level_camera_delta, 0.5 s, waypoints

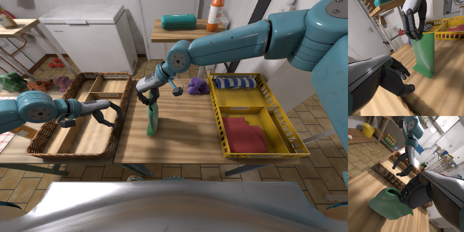R -99 367 304, -7 100 0, -99 -7 7, 2, tips 16 40 123, 21 56 124, 4 57 124. L -246 425 250, 31 94 -14, -42 1 -91, 26, tips 15 -27 124, 21 -67 125, 4 -67 126. Base. Head 0 57. Camera 582, 0 84 54, 100 0 0

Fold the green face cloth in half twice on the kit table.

R518515500500500501498t501510496i499494498m500498499 L491499497502501499501t500500500i500500500m500500499
